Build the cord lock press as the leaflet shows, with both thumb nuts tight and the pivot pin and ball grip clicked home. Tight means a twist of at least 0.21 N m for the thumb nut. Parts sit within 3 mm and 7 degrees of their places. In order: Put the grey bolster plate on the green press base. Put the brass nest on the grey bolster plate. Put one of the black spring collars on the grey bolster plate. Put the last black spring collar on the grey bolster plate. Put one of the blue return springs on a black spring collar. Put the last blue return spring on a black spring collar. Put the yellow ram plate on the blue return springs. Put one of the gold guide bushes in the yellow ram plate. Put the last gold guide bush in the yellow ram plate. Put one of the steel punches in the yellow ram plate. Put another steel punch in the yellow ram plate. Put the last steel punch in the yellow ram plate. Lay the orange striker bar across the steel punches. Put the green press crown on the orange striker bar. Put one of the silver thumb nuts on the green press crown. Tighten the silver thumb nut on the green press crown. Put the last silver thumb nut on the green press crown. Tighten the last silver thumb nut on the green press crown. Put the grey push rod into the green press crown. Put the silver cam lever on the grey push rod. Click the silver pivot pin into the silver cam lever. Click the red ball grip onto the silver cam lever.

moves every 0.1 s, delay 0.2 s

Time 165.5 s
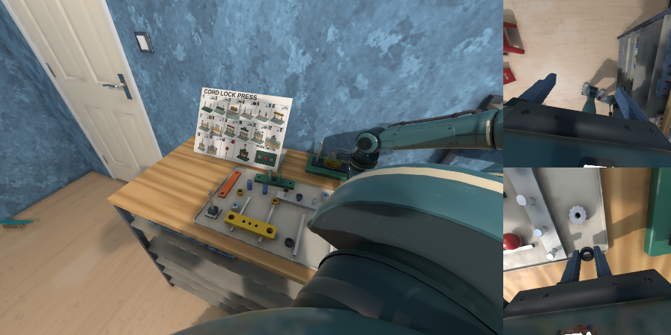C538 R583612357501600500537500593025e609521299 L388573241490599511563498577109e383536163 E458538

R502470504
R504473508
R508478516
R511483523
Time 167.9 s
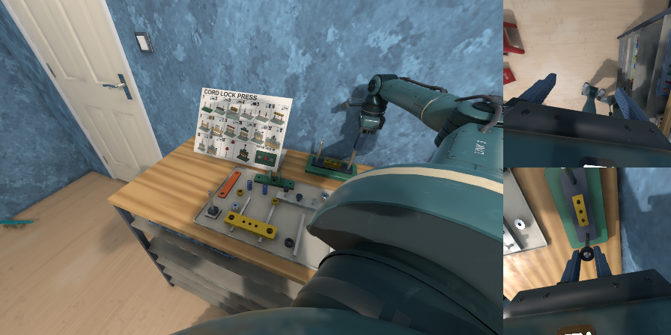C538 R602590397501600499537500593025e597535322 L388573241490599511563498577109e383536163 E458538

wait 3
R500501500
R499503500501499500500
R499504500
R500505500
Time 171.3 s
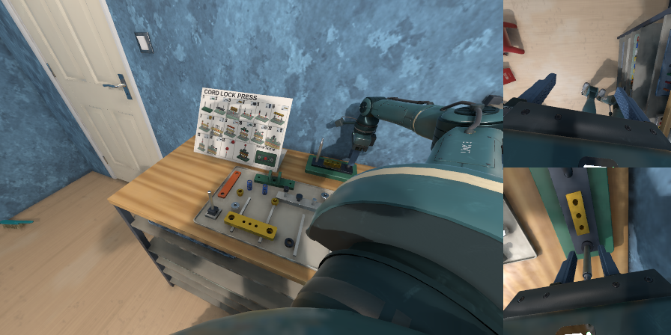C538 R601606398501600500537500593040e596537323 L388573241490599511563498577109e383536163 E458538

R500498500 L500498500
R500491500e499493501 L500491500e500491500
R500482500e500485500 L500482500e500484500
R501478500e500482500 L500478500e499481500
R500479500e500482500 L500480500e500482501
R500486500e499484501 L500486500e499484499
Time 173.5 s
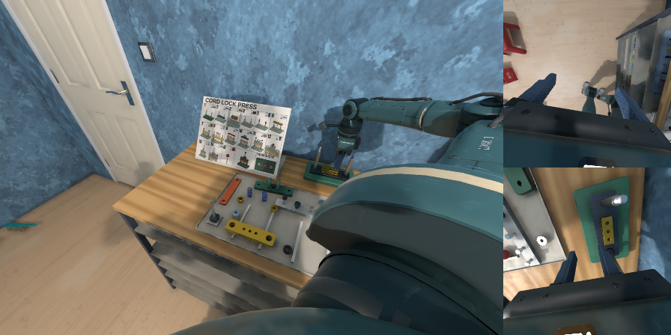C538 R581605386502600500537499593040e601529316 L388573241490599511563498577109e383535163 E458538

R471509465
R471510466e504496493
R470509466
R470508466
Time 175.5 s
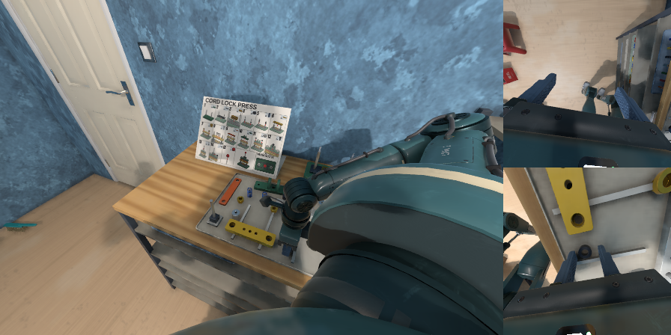C538 R529628320501600500537500593040e594542325 L388573241490599511563498577109e383535163 E458538

hold
hold
R500500500500500500460
hold
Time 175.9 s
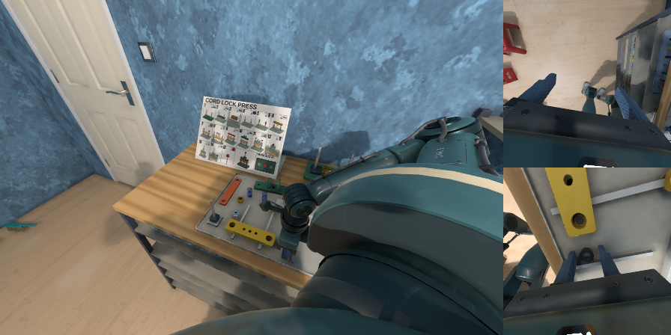C538 R529631320501600499537500593040e594543326 L388573241490599511563498577109e383535163 E458538

hold
hold
hold
hold
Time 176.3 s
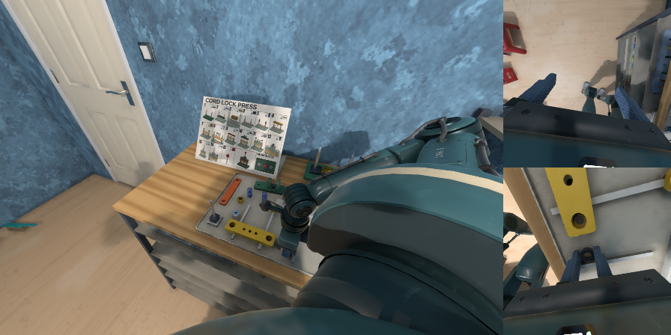C538 R529631320501600500537500593025e594543326 L388573241490599511563498577109e383535163 E458538

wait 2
R500496500
R500491500
R501487502
R503485506
R505484512
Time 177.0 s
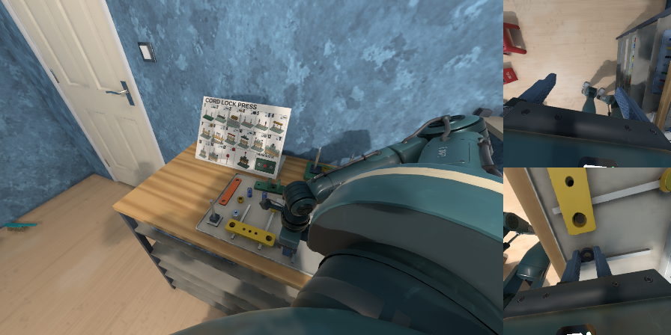C538 R529628320501600500537500593025e594541325 L388573241490599511563498577109e383535163 E458538

R507483519
R510481526
R512479530
R514480532
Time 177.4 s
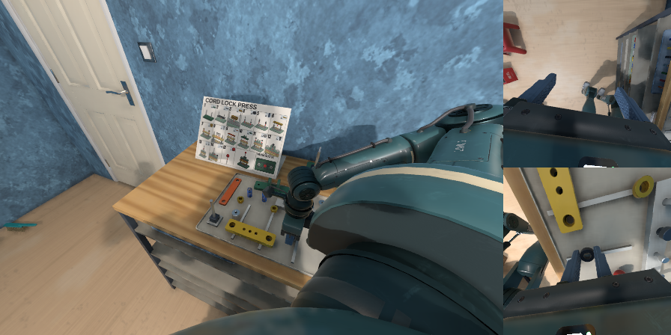C538 R532621326501600499537500593025e597537323 L388573241490599511563498577109e383535163 E458538

R515481534e507490489
R518484536
R520486537
R520486538
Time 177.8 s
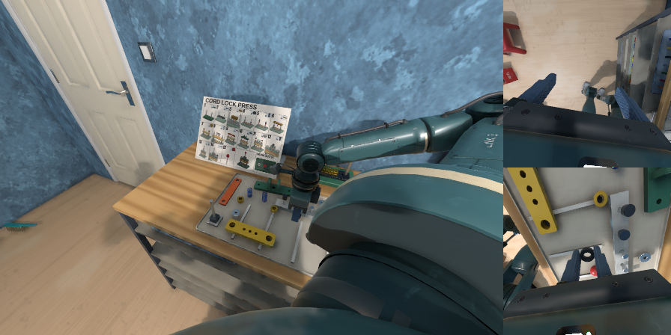C538 R538613340500600499537500593025e600530318 L388573241490599511563498577109e383536163 E458538

R519486538
R519485538
R519485537
R518485537
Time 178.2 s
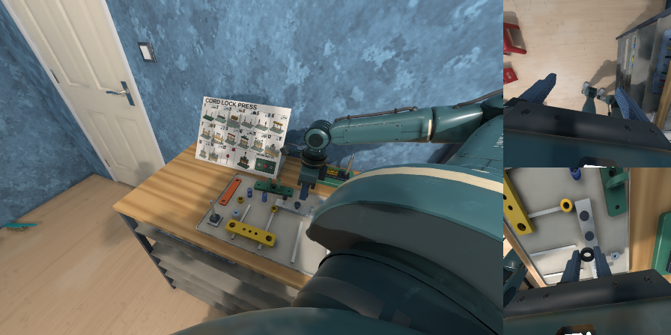C538 R546607356500600499537501593025e601528315 L388573241490599511563498577109e383536163 E458538

R518486536
R519485537
R519485537
R520486539
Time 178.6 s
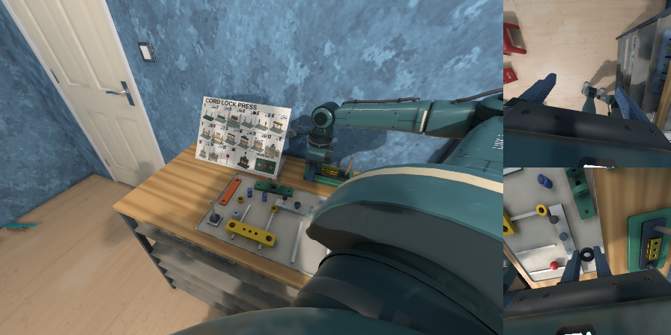C538 R554601371501600499537501593025e601529317 L388573241490599511563498577109e383536163 E458538

R521487540
R520487539
R518487536
R517487536
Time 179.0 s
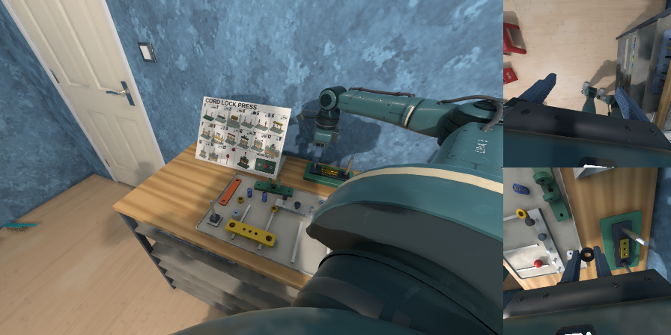C538 R563594390500600499537501593025e596536323 L388573241490599511563498577109e383535163 E458538

R516489536
R514496534
R511505528
R507513518
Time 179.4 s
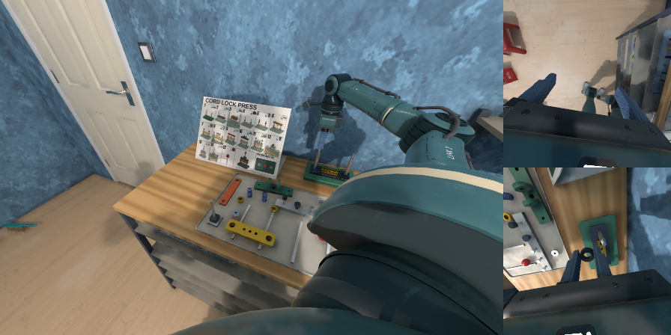C538 R570590404500600499537501593025e586545332 L388573241490599511563498577109e383535163 E458538

R504518509
R502519504
R500517502
R500512500
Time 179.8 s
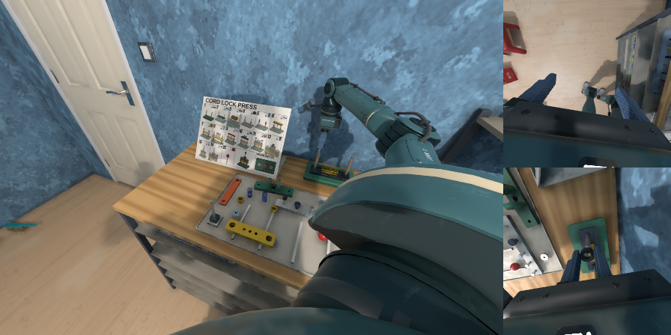C538 R572597409501600499537501593025e581548335 L388573241490599511563498577109e383535163 E458538

R500508499500501500500
hold
R500501500
hold
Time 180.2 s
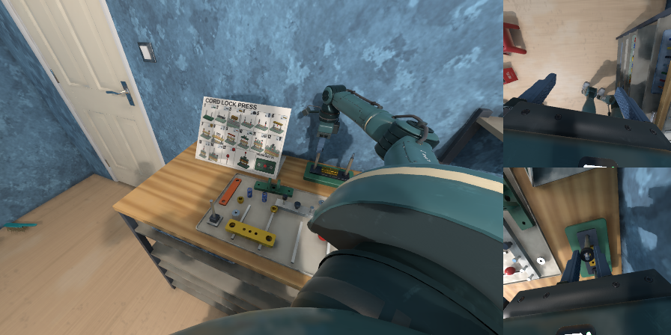C538 R572600409501600499537500593025e581549335 L388573241490599511563498577109e383535163 E458538

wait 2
R500501500
R500503501
R500504501
R500505501
R500505500
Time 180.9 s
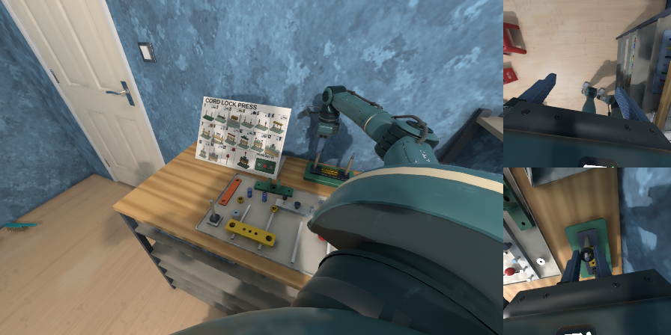C538 R572601410501600499537500593025e581550335 L388573241490599511563498577109e383535163 E458538

R500506500
R500506501
hold
R500501501
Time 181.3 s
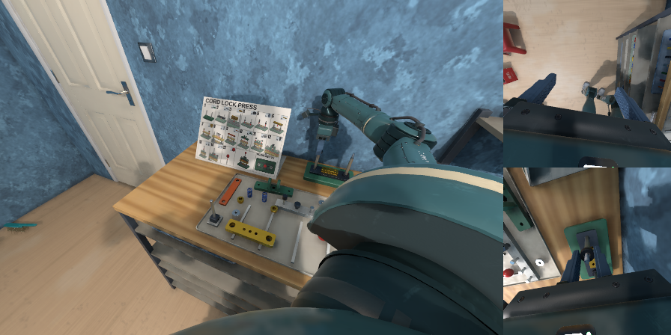C538 R572603410501600499537501593025e581550335 L388573241490599511563498577109e383535163 E458538

hold
hold
R500503501
R500507501
R500511501
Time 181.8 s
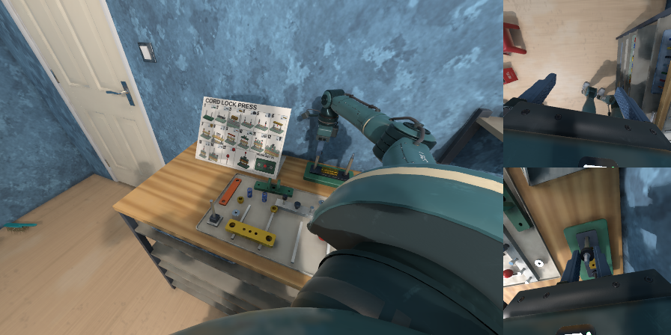C538 R572604410501600499537501593025e581550335 L388573241490599511563498577109e383536163 E458538

R499515501
R499517500
R499518500
R500516500500499500500
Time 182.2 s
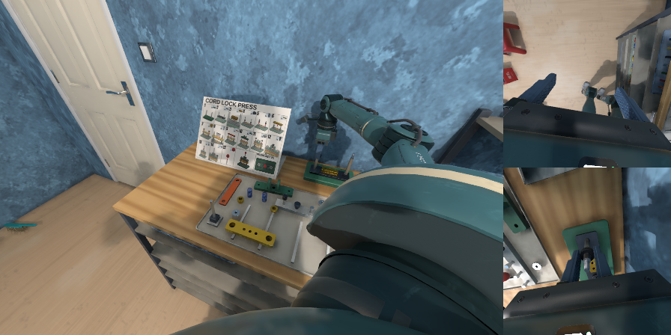C538 R572609410501600499537501593025e580552335 L388573241490599511563498577109e383535163 E458538

R500513500
R500510501
R500506501
R500503501
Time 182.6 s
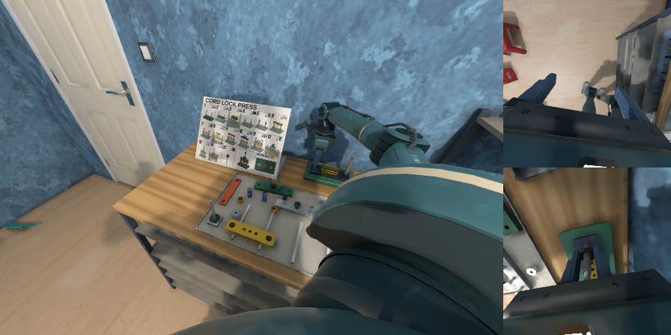C538 R572615410501600499537501593025e580554335 L388573241490599511563498577109e383535163 E458538

hold
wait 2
R500501501500500500515
R500501501500500500511
hold
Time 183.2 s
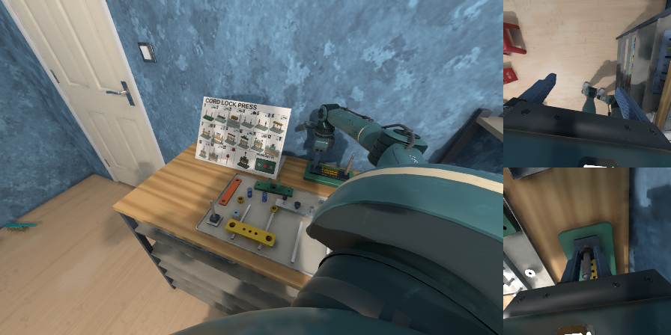C538 R572616410501600499537501593025e579554336 L388573241490599511563498577109e383535163 E458538

hold
hold
hold
R500499500
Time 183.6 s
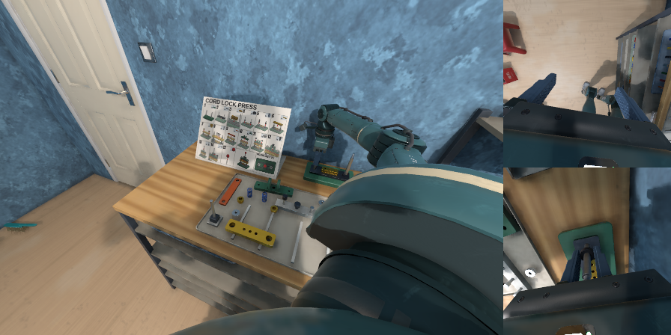C538 R572616410501600499537501593025e579554336 L388573241490599511563498577109e383535163 E458538

hold
hold
hold
R495499503e497497502
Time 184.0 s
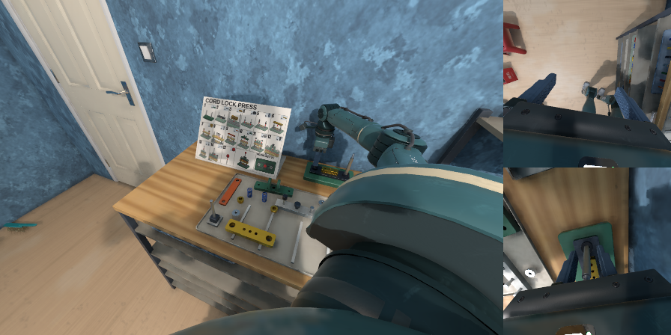C538 R572616410501600499537501593036e579554336 L388573241490599511563498577109e383535163 E458538

R489496505
R483493506
R480493503
R479493492
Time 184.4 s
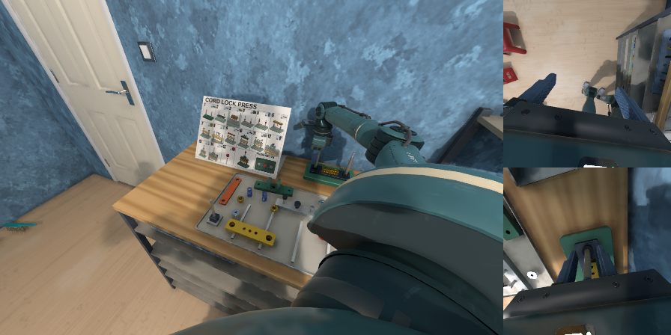C538 R569614411501600499537501593036e578553337 L388572241490599511563498577109e383535163 E458538

R478493478
R478493466
R477494461500500500503
R473496462
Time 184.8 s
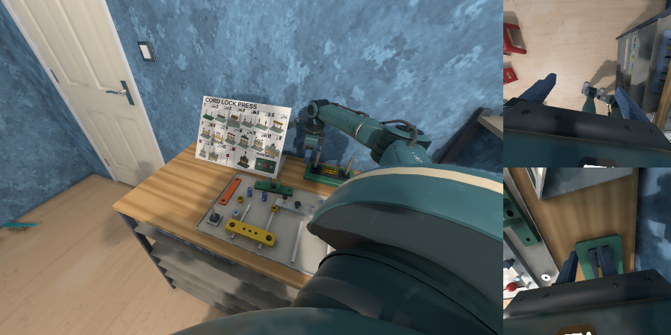C538 R559611404501600499537500593036e583550334 L388572241490599511563498577109e383535163 E458538

R469499465500500500495
R466502470
R464504474499500501500
R463504476
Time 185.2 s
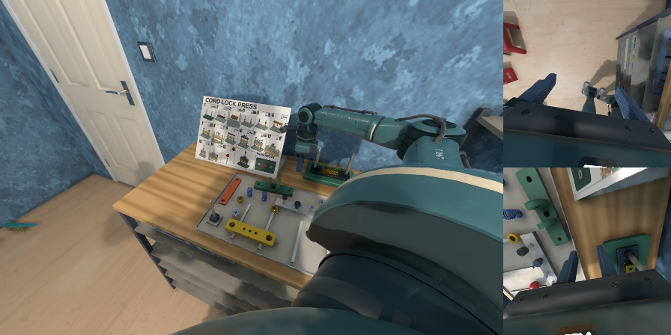C538 R546610389502600500537499593034e589546330 L388572241490599511563498577109e383535163 E458538

R462503476
R461502476
R461501475
R461501475
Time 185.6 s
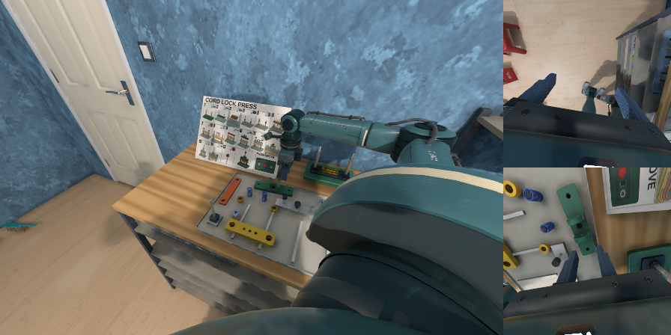C538 R532611380501600499537500593034e587548331 L388572241490599511563498577109e383535163 E458538

R464503477
R474513484
R486523491
R495526497
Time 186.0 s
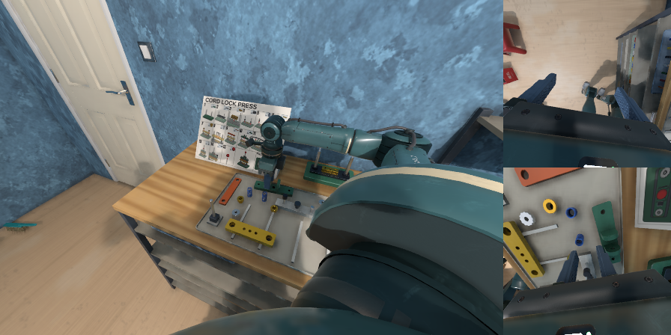C538 R517612370501600499537500593034e581554334 L388572241490599511563498577109e383535163 E458538

R498523499
R499517500
R500511500
R501506500
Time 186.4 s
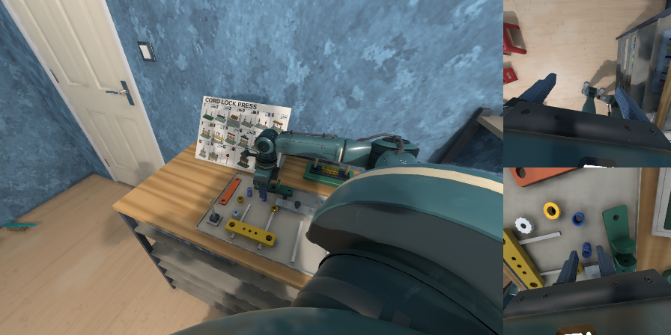C538 R514623369501600499537501593034e578559335 L388572241490599511563498577109e383535163 E458538

hold
hold
hold
R500499500500500500466
hold
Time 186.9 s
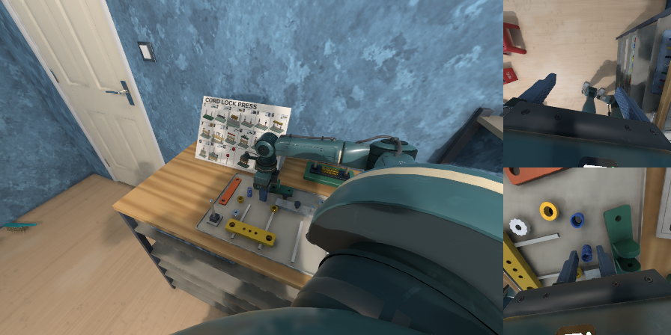C538 R515625369501600499537501593034e578560335 L388572241490599511563498577109e383535163 E458538

hold
hold
hold
hold
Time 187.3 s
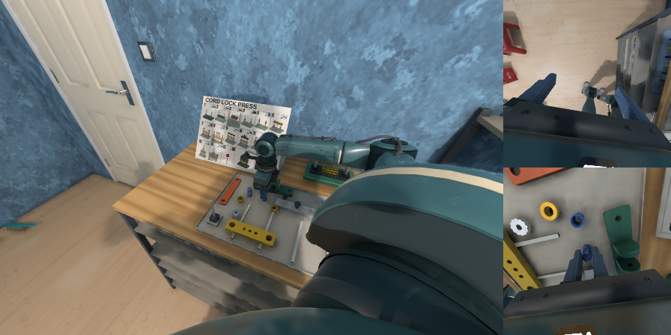C538 R515624369501600499537501593017e578560335 L388572241490599511563498577109e383535163 E458538

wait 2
R501496500
R501492500
R501486500
R501481501
R502476501
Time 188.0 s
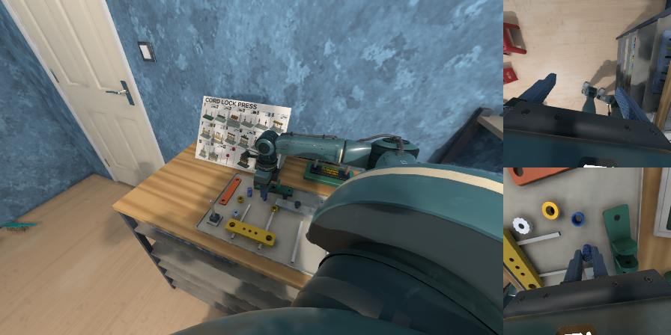C538 R515622369501600499537500593017e578559335 L388572241490599511563498577109e383535163 E458538

R501471500e503488501
R502467500
R505465501
R517471504
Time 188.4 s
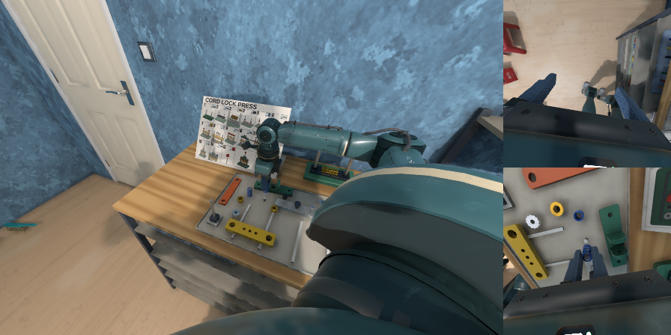C538 R516609369501600499537500593017e580554335 L388572241490599511563498577109e383535163 E458538

R530479509
R538486510
R541489511
R542490512
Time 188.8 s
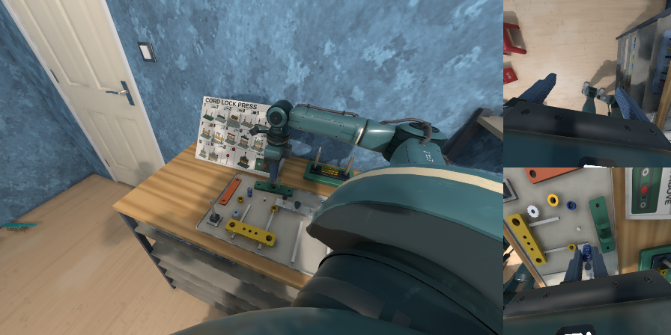C538 R524600371501600499537501593017e584549333 L388573241490599511563498577109e383535163 E458538

R542490512
R542490512
R542490511
R542490511
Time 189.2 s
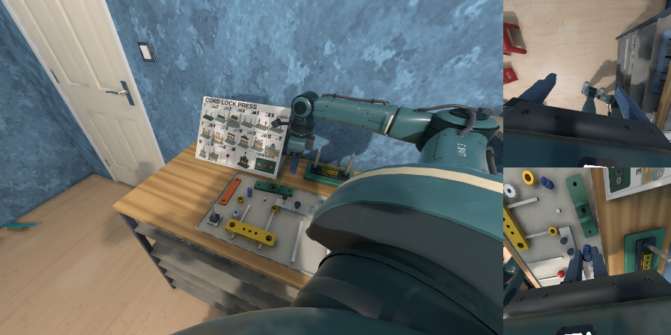C538 R544595377501600499537501593017e595537325 L388573241490599511563498577109e383535163 E458538

R542490512
R542490513
R543490513
R544491514
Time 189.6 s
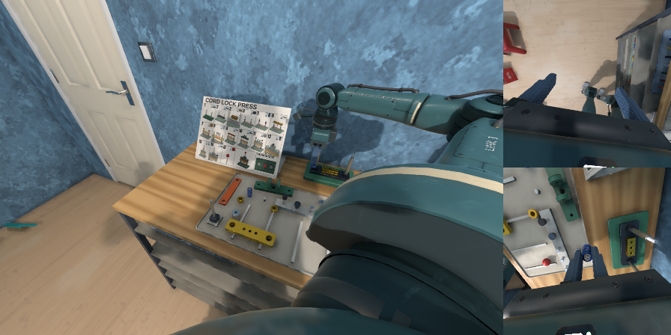C538 R559592381501600499537501593017e598532320 L388573241490599511563498577109e383535163 E458538

R544492514
R544491513
R543490512
R541491514
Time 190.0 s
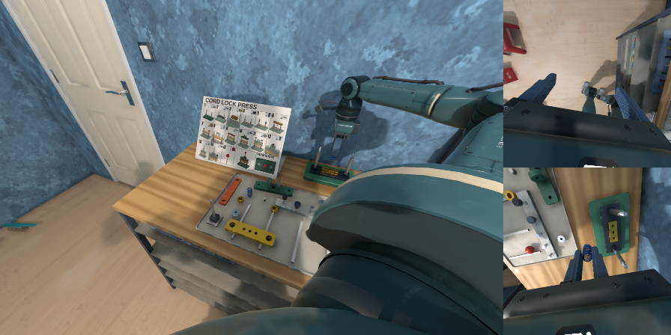C538 R578588387500600499537501593017e600528317 L388573241490599511563498577109e383535163 E458538

R539493517
R533498519
R526503518
R516511512
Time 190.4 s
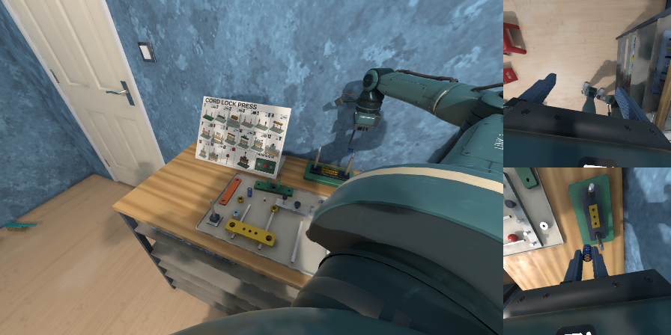C538 R596585394500600499537501593017e599531319 L388573241490599511563498577109e383535163 E458538

R508517507
R502519503
R499517501
R499512500
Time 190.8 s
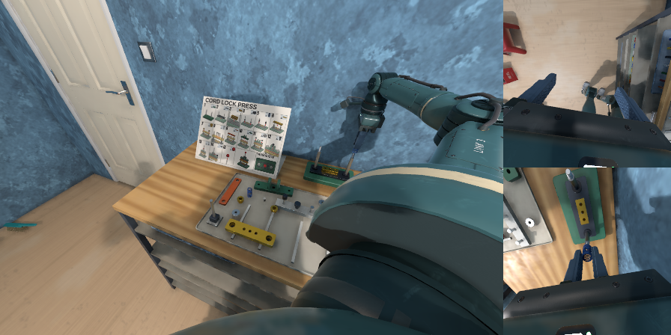C538 R601590398501600499537501593017e596535323 L388573241490599511563498577109e383535163 E458538

R500507500
hold
hold
hold
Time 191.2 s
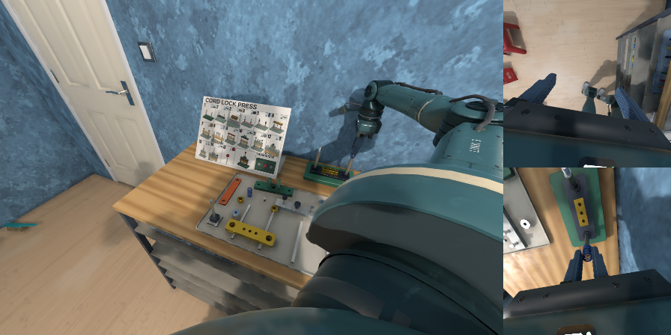C538 R601594398501600499537500593017e596535323 L388573241490599511563498577109e383535163 E458538

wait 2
R500501500
R500503499
R500505499
R500505500
R500505500
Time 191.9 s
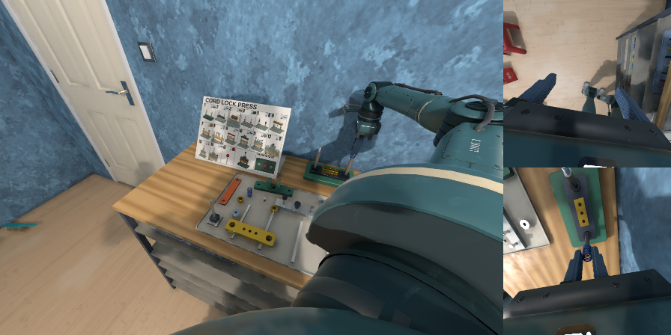C538 R601595398501600499537501593017e596535323 L388573241490599511563498577109e383535163 E458538

R500505500
R500503500
R500502500
hold
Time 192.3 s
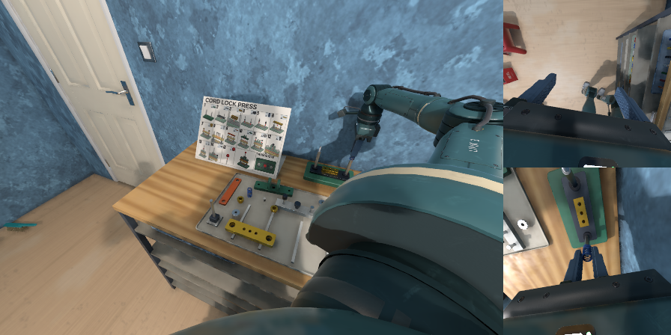C538 R601597398501600499537501593017e596535323 L388573241490599511563498577109e383535163 E458538

hold
hold
R500503500
R500507500
R501512500
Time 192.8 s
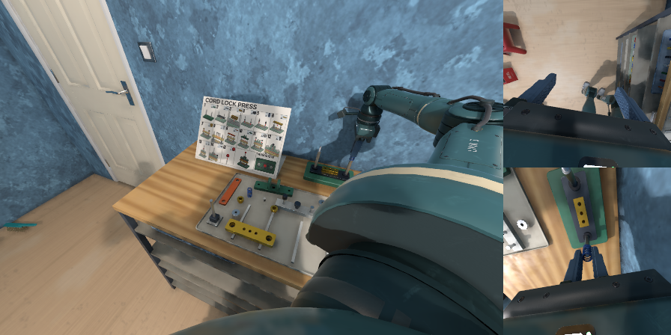C538 R601597398501600499537501593017e596535323 L388573241490599511563498577109e383535163 E458538

R501515500
R501518500
R500519500
R500520500
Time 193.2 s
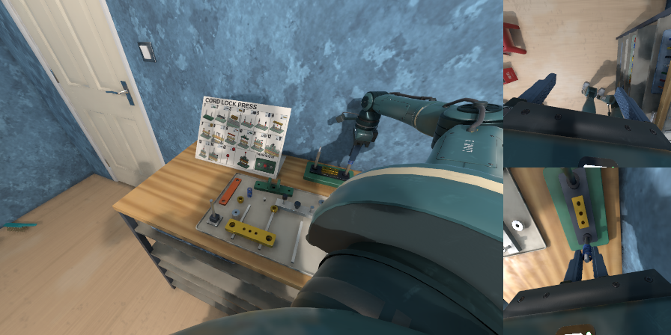C538 R601604398501600499537501593017e596537324 L388573241490599511563498577109e383535163 E458538

R500520501
R500518500
R500514500
R500510500
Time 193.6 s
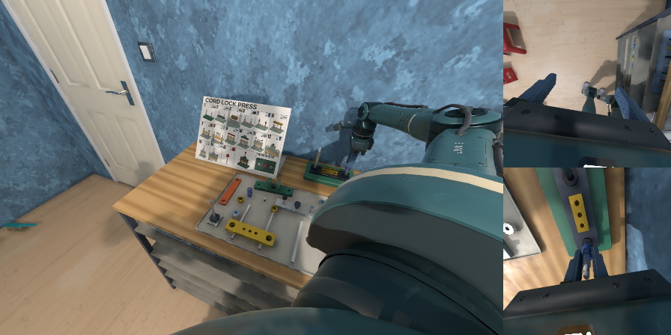C538 R601611398501600499537501593017e595539325 L388573241490599511563498577109e383535163 E458538

R500507500
R500503500
hold
hold
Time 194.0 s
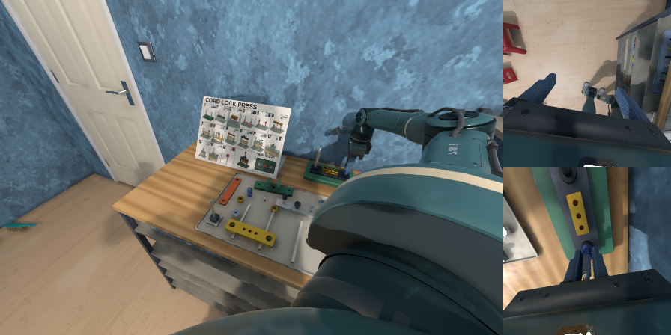C538 R601615398501600499537501593017e594540326 L388573241490599511563498577109e383535163 E458538

R500500500500501500516
hold
hold
hold
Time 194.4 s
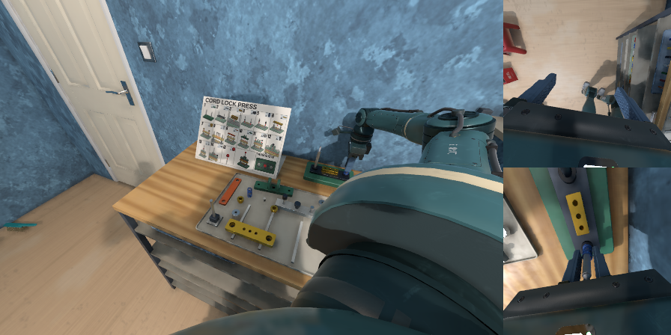C538 R601615398501600499537500593026e594540326 L388573241490599511563498577109e383535163 E458538

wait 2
R495498502
R489495504
R482494506
R478493505
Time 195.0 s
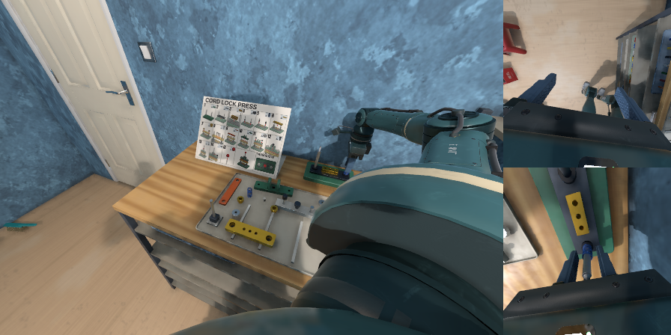C538 R600615398501600499538501593033e594541326 L388573241490599511563498577109e383535163 E458538

R474494496
R471495486
R467495477
R464496473
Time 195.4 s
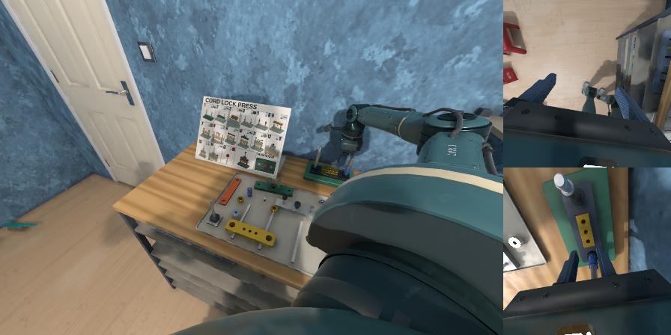C538 R590612398501600499537500593033e595539325 L388573241490599511563498577109e383535163 E458538

R463497473
R462499476
R458500484
R455501491
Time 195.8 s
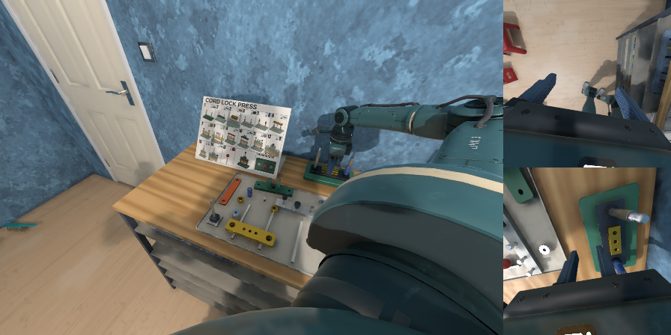C538 R577610389501600500537500593033e598533321 L388573241490599511563498577109e383535163 E458538

R454501494
R453501494
R453501493500499500500
R453502493
